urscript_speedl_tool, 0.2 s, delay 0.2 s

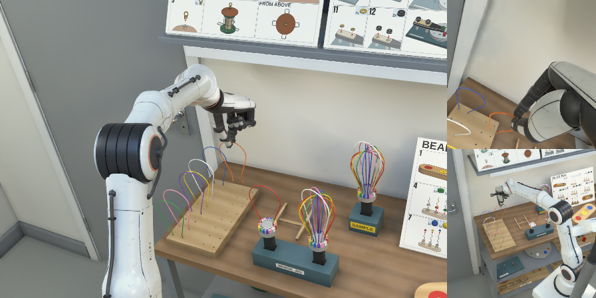R -101 868 1277, 0 100 1, 54 -1 84, 0, tips 21 54 176, 23 75 178, 9 62 100, -14 57 89, -30 56 81. Base. Camera 1098, -8 57 81, 99 14 0

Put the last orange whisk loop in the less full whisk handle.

speedl(in_tool([-0.127, -0.135, -0.180, 0.01, -0.04, -0.52]), a=5)
rq_move(255)
set_thumb([0.000, 0.000, 0.000])
set_index([0.000, 0.000, 0.000])
set_middle([0.000, 0.000, 0.000])
set_ring([0.000, 0.000, 0.000])
set_little([0.000, 0.000, 0.000])
set_base([0.000, 0.000, 0.00])
